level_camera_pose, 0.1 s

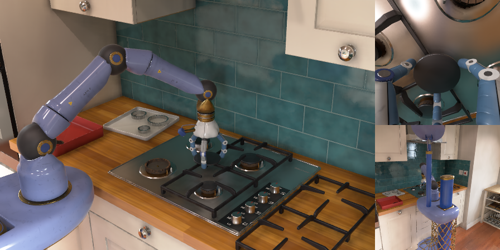R 42 840 1535, 0 100 0, 20 0 98, 95, tips 0 -56 147, 48 27 147, -49 28 147. Base. Camera 882, -1 42 91, 100 3 0
R511710634500600500520500598095t500500500i500500500m500500500 B500500500

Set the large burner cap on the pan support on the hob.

R511710634500600500520500598101t500497500i503502500m497502500
